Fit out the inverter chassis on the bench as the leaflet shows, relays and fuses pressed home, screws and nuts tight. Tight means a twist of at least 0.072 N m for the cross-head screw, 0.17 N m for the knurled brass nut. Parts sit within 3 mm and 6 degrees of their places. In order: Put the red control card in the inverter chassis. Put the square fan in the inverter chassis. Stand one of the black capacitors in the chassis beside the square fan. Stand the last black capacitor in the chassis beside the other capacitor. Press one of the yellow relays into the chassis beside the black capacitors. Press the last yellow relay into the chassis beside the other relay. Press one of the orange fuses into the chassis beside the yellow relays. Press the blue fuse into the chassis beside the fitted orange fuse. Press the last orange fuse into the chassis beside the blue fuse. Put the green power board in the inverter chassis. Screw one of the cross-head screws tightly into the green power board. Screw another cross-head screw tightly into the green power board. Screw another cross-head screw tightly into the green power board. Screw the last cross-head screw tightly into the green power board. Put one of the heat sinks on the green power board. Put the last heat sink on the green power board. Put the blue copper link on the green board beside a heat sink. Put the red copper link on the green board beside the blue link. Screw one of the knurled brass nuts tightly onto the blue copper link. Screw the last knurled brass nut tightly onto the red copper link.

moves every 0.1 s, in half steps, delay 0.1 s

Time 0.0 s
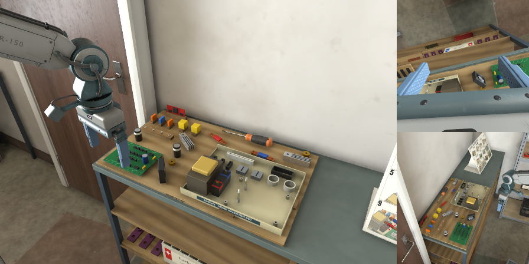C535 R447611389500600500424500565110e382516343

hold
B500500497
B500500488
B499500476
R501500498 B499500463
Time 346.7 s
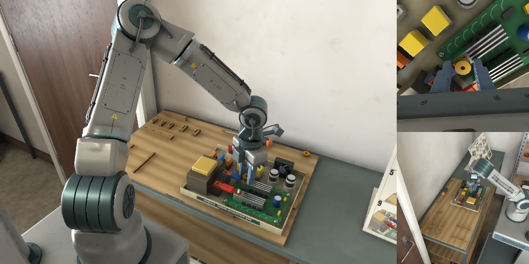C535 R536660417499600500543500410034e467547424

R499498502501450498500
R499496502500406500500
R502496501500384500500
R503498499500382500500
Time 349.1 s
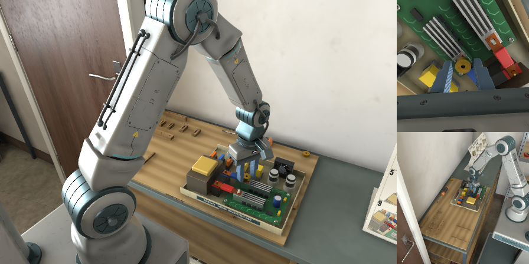C535 R535660417499600500422499437034e497530382

R500500500502380501500
R500500500502380501500
R501500498500382500500
R498500499500382500500
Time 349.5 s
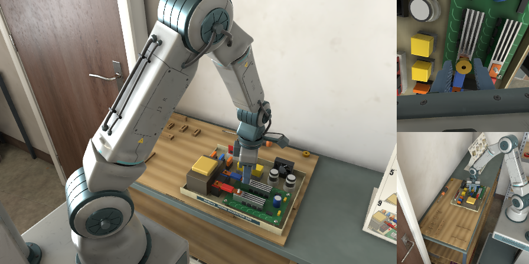C535 R536660417499600500489500401034e501531376

R498500499502382501500
R500502500502390501500e531512460
R500502500502430501500
R500500500500474500500
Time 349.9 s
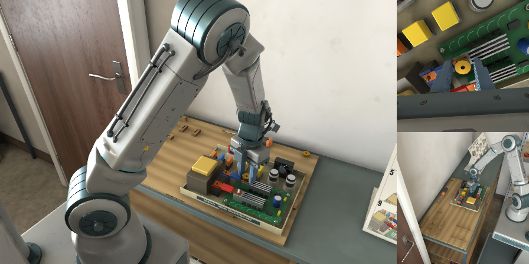C535 R536660418500600499569500427034e507533369

hold
hold
R500500500500502500466
hold
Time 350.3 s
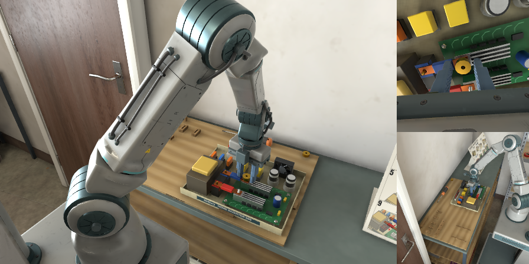C535 R536660418500600499577500436034e508534368

hold
hold
R500500500500508500500
R500500500500550500500
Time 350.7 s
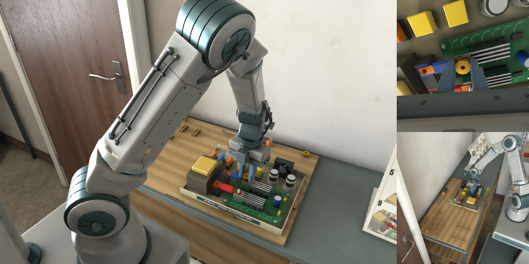C535 R536660418500600499576500435022e508534368

R500500500500594500500
R500498500500614500500
R500498500500618500500
R500498500498620499500
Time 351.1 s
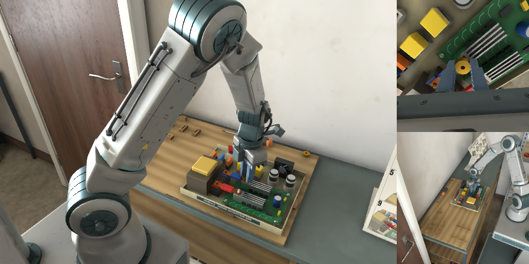C535 R536660417499600500529500404022e505532372

R500498500498620499500
R500498500500620500500
R500498500499620502500
R500498500497620501500
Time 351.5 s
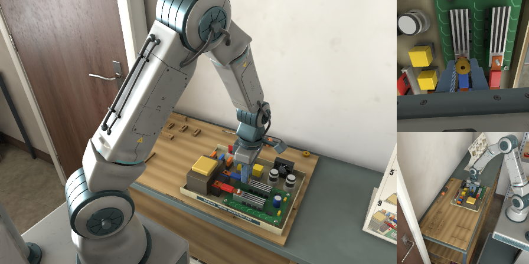C535 R535660417499600500443500418022e499531379

R500498500497618501500
R502498501497618501500
R502498501500620500500
R502498501500620500500
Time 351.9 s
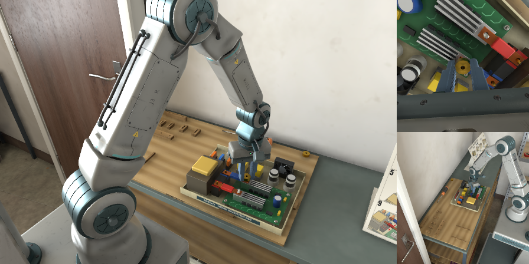C535 R535660417499600500400499493022e494530385

R502498501500618500500
R502498501500618500500
R502498501499620502500
R502498501499620502500
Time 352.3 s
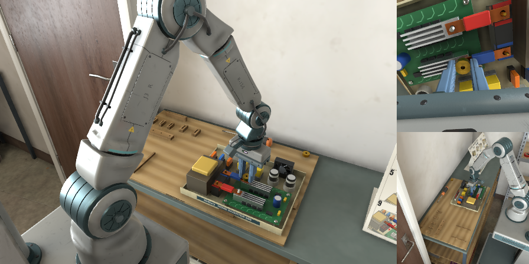C535 R535660417499600501432499573022e490531391

R502498501498620499500
R502498501498618499500
R502498501498618499500
R502498501498620499500
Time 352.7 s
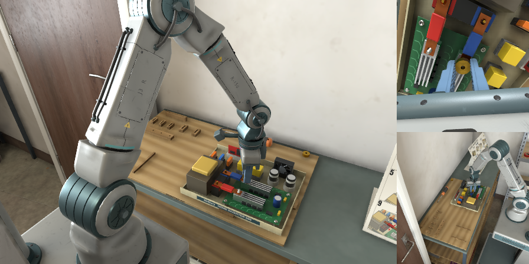C535 R535660418499600501514500599022e485532398

R502498501498620499500
R502498501498620499500e468516541
R502498501500620500500
R502498501500618500500
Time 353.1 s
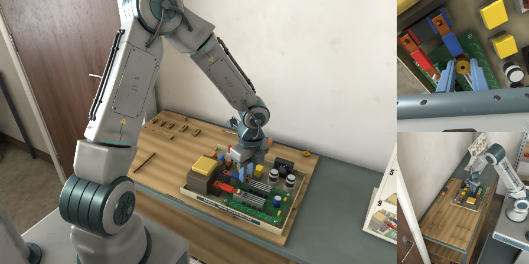C535 R535660418500600500586500550022e479535406

R502498501499618502500
R502498501497620501500
R502498501498620499500
R500498500498620499500
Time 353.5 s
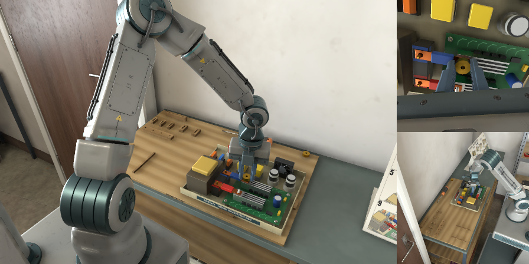C535 R536660418499600500593501464022e473539414

R500498500500610500500e471532541
R502498501500570500500
hold
hold
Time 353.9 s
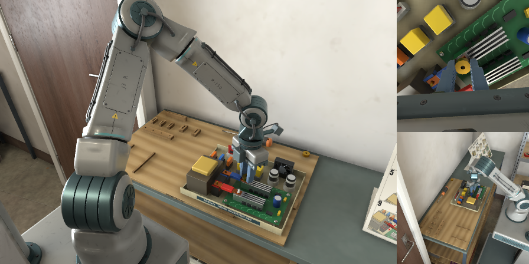C535 R536660417499600500545500411022e468545422

hold
R500498500500500500514
R500498500500500500511
hold
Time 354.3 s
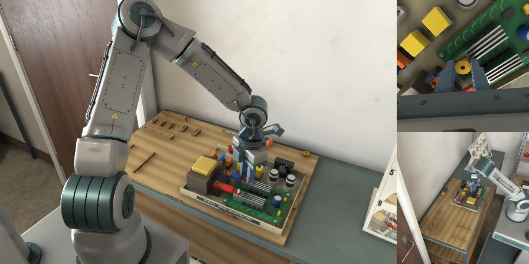C535 R536660418500600500543500410036e467546422

hold
R500500500500472500500
R500500500500424500500
R499500497500392500500
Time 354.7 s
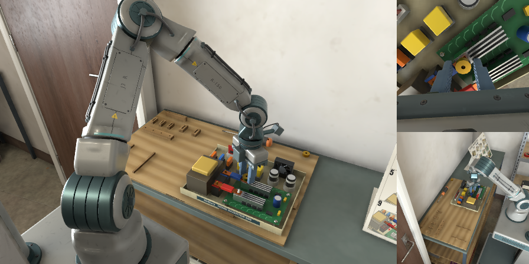C535 R536660418500600500550500413033e468545421

R499502497500382500500
R500500500500380500500
R499500502500380500500
R500498500502380501500
